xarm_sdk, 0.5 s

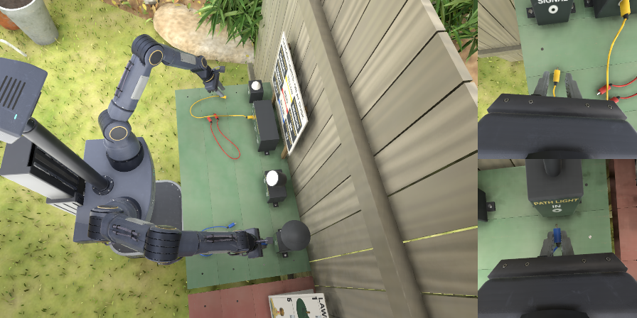R 644 -299 52, 50 2 -86, 5 -100 1, 14. L 521 486 54, 49 -9 -87, -18 -98 0, 32. Base. Camera 471 -425 1315, 8 38 -92, 100 -9 5
right.set_servo_cartesian([644.2, -299.1, 52.1, 179.7, -30.1, 3.1])
right.set_gripper_position(106)
left.set_servo_cartesian([521.3, 485.8, 54.5, -179.9, -29.9, -10.2])
left.set_gripper_position(245)
base.move(0.0, 0.0, 0.0)

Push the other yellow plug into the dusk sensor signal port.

right.set_servo_cartesian([644.2, -299.3, 52.1, 179.7, -30.1, 3.1])
right.set_gripper_position(0)
left.set_servo_cartesian([521.0, 487.0, 20.0, -180.0, -29.7, -13.8])
